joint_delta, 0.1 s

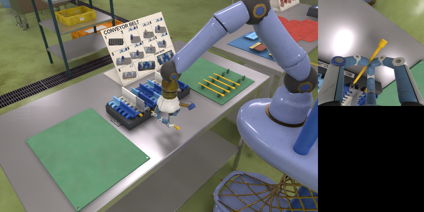R joints -39 37 15 98 -15 46 -28, 384 372 37, 5 0 -100, 1 100 0, 4, tips 0 -14 132, 7 4 132, -7 4 132. Torso joints 530. Base. Camera -133 914 725, 56 -54 -62, -69 -72 0

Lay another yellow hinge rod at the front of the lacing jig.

R496499496499495497505496t500503498i497498497m504498497 B500500500
